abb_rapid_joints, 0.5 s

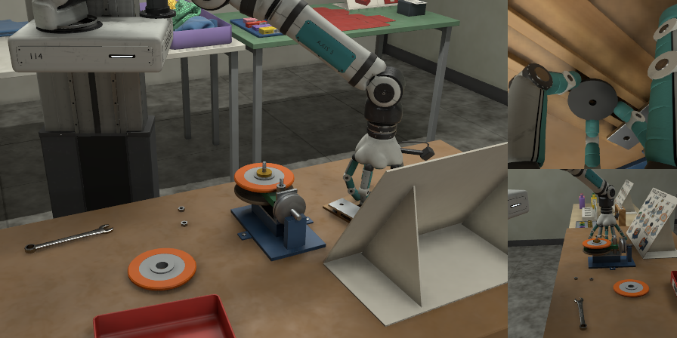R joints -71 82 41 0 57 142, 297 681 23, 0 0 -100, 31 -95 0, 53, tips 0 -35 147, 100 -33 140, 21 28 146, -20 27 146, -89 -29 145. Torso joints 861. Camera 1439 381 664, -89 3 -45, 3 100 1
MoveAbsJ [-70.8,81.6,40.7,0.0,57.4,142.5], vmax, fine, tool0;
g_MoveTo 52.7;
Set_thumb [0.0,-34.6,146.7];
Set_index [99.8,-32.6,140.1];
Set_middle [20.5,28.3,146.4];
Set_ring [-19.7,27.2,145.9];
Set_little [-88.9,-28.7,144.7];
Set_torso [861.2];

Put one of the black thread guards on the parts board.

MoveAbsJ [-70.8,81.7,40.6,0.0,57.5,142.5], vmax, fine, tool0;
g_MoveTo 66.5;
Set_thumb [0.0,-41.7,146.9];
Set_index [106.9,-35.1,134.0];
Set_middle [24.3,33.3,146.6];
Set_ring [-23.6,32.5,146.1];
Set_little [-101.3,-32.8,137.6];
